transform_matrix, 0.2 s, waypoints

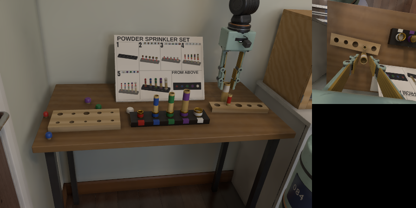R 245 -476 908, 0 0 -100, 100 0 0, 44. Base. Camera 766 509 1368, -18 -86 -48, -98 17 6
matrix: 0.000 1.000 0.000 0.245 1.000 0.000 0.004 -0.476 0.004 0.000 -1.000 0.908; gripper: 0.044
base: 0.000 0.000 0.000

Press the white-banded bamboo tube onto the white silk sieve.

matrix: 0.000 1.000 0.001 0.246 1.000 0.000 0.001 -0.476 0.001 0.001 -1.000 0.908
